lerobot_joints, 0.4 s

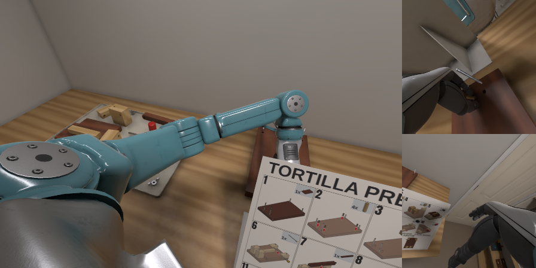R joints 106 56 -44 117 85 -116 54, 420 -278 383, 0 0 -100, 100 0 0, 96, tips 15 -12 123, 21 106 124, 4 106 125. L joints 65 26 -46 73 87 -104 -95, 503 163 45, 11 -2 -99, 67 74 6, 7, tips 15 -31 124, 15 -63 125, 7 -44 74. Torso joints 293. Base. Head 50 40. Camera 128 65 497, 49 58 -65, 76 -65 0
{"right_j1.pos": 106.4, "right_j2.pos": 55.9, "right_j3.pos": -44.4, "right_j4.pos": 116.9, "right_j5.pos": 85.0, "right_j6.pos": -115.8, "right_j7.pos": 53.6, "right_grip.pos": 100, "right_thumb_x.pos": 15.1, "right_thumb_y.pos": -11.9, "right_thumb_z.pos": 123.1, "right_index_x.pos": 21.2, "right_index_y.pos": 105.7, "right_index_z.pos": 124.2, "right_middle_x.pos": 4.1, "right_middle_y.pos": 106.2, "right_middle_z.pos": 125.3, "left_j1.pos": 64.6, "left_j2.pos": 25.9, "left_j3.pos": -45.9, "left_j4.pos": 73.2, "left_j5.pos": 87.3, "left_j6.pos": -104.1, "left_j7.pos": -95.1, "left_grip.pos": 8, "left_thumb_x.pos": 15.0, "left_thumb_y.pos": -30.8, "left_thumb_z.pos": 124.3, "left_index_x.pos": 15.5, "left_index_y.pos": -62.9, "left_index_z.pos": 125.4, "left_middle_x.pos": 6.6, "left_middle_y.pos": -43.6, "left_middle_z.pos": 74.2, "t1.pos": 292.9, "forward.pos": 0.0, "left.pos": 0.0, "turn_left.pos": 0.0, "pan.pos": 49.6, "tilt.pos": 40.3}

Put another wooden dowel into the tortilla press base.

{"right_j1.pos": 106.3, "right_j2.pos": 56.0, "right_j3.pos": -44.4, "right_j4.pos": 117.0, "right_j5.pos": 84.9, "right_j6.pos": -115.7, "right_j7.pos": 53.5, "right_grip.pos": 100, "right_thumb_x.pos": 15.0, "right_thumb_y.pos": -11.9, "right_thumb_z.pos": 123.1, "right_index_x.pos": 21.2, "right_index_y.pos": 105.6, "right_index_z.pos": 124.3, "right_middle_x.pos": 4.0, "right_middle_y.pos": 106.1, "right_middle_z.pos": 125.3, "left_j1.pos": 69.0, "left_j2.pos": 25.5, "left_j3.pos": -51.5, "left_j4.pos": 66.5, "left_j5.pos": 91.2, "left_j6.pos": -102.6, "left_j7.pos": -108.3, "left_grip.pos": 7, "left_thumb_x.pos": 14.8, "left_thumb_y.pos": -30.9, "left_thumb_z.pos": 124.3, "left_index_x.pos": 15.7, "left_index_y.pos": -63.1, "left_index_z.pos": 125.3, "left_middle_x.pos": 6.5, "left_middle_y.pos": -43.6, "left_middle_z.pos": 73.6, "t1.pos": 293.4, "forward.pos": 0.0, "left.pos": 0.0, "turn_left.pos": 0.0, "pan.pos": 49.6, "tilt.pos": 40.3}
